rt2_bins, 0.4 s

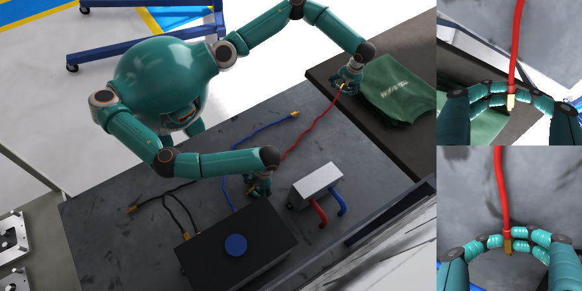R 534 84 3, -7 -13 -99, 98 17 -9, 10, tips 0 -16 129, 12 10 130, -12 12 130. L 367 636 38, -13 7 -99, -88 -46 9, 10, tips 0 16 129, 12 -10 130, -12 -12 130. Base. Camera 848 -189 998, -47 22 -86, 51 86 -5

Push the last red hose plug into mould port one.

0 127 127 167 129 128 142 255 128 129 128 128 126 128 128 128 128 145 112 169 128 127 108 255 128 128 128 128 128 128 128 128 128 128 128 128
